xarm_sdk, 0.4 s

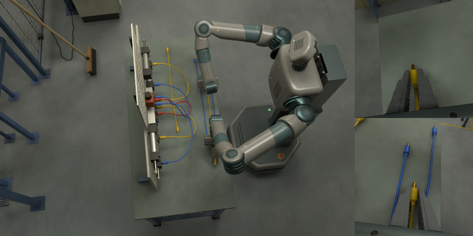R 487 -253 867, 4 -71 -70, -100 -5 0, 14. L 502 332 880, 8 70 -71, 99 -12 0, 15. Base. Camera 706 783 2715, -1 -38 -93, -99 11 -4
right.set_servo_cartesian([487.4, -252.9, 867.0, 180.0, -45.6, -86.9])
right.set_gripper_position(95)
left.set_servo_cartesian([501.7, 331.9, 880.2, -179.7, -44.8, 83.1])
left.set_gripper_position(97)
base.move(0.0, 0.0, 0.0)

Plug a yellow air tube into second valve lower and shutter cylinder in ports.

right.set_servo_cartesian([488.3, -249.1, 947.2, 179.1, -45.9, -83.2])
right.set_gripper_position(3)
left.set_servo_cartesian([502.6, 326.2, 956.7, -179.9, -44.8, 80.1])
left.set_gripper_position(3)
base.move(-0.1, 0.0, 0.0)
